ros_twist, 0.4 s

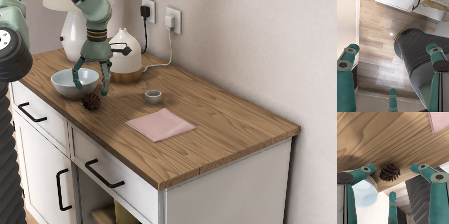R 448 -298 82, 0 8 -100, -95 30 2, 83, tips 0 -50 147, 43 25 147, -43 25 147. L 331 149 297, 0 0 -100, 0 -100 0, 142, tips 0 82 147, 71 -41 147, -71 -41 147. Camera -1073 -762 757, 89 14 -44, 15 -99 0

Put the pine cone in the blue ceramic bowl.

right_twist: {linear: {x: 0.011, y: 0.031, z: -0.005}, angular: {x: -0.04, y: -0.01, z: 0.18}}
right_gripper: {position: 0.083}
right_thumb: {thumb_x: 0.000, thumb_y: 0.000, thumb_z: 0.000}
right_index: {index_x: 0.000, index_y: 0.000, index_z: 0.000}
right_middle: {middle_x: 0.000, middle_y: 0.000, middle_z: 0.000}
left_twist: {linear: {x: 0.000, y: 0.000, z: 0.000}, angular: {x: 0.00, y: 0.00, z: 0.00}}
left_gripper: {position: 0.142}
left_thumb: {thumb_x: 0.000, thumb_y: 0.000, thumb_z: 0.000}
left_index: {index_x: 0.000, index_y: 0.000, index_z: 0.000}
left_middle: {middle_x: 0.000, middle_y: 0.000, middle_z: 0.000}
